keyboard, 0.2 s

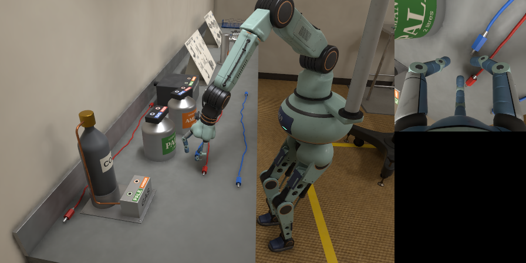R -5 640 868, -30 95 1, 94 30 -19, 44, tips 0 -30 147, 26 15 146, -26 15 147. Base. Camera 1516, 0 53 85, 100 -1 0

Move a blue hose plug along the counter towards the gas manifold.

> d4 r1 w21 q1 l6
